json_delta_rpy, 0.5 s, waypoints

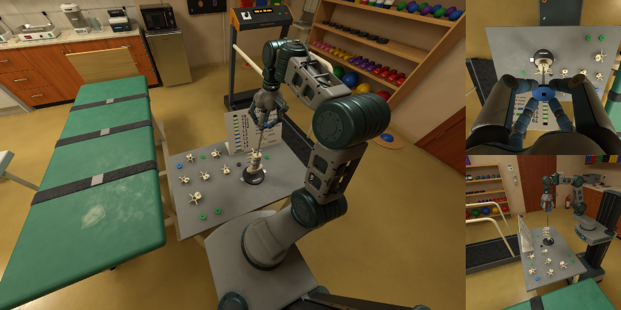R 440 -178 426, 0 0 -100, 71 70 0, 35, tips 0 -26 157, 27 0 157, 0 28 157, -27 0 157. Base. Head -22 52. Camera 10 135 858, 58 -23 -78, -37 -93 0

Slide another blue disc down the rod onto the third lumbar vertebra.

{"arm": {"position": {"x": 0.8, "y": 0.1, "z": -5.8}, "rotation": {"roll": 0.2, "pitch": 0.3, "yaw": 0.0}, "grip": 0.13, "thumb": {"thumb_x": 0.0, "thumb_y": 9.0, "thumb_z": -3.3}, "index": {"index_x": -13.1, "index_y": 0.0, "index_z": -5.1}, "middle": {"middle_x": -2.0, "middle_y": -15.0, "middle_z": -6.0}, "ring": {"ring_x": 15.0, "ring_y": 0.0, "ring_z": -6.4}}, "base": {"forward": 0.2, "left": 0.0, "turn_left": 0.0}}
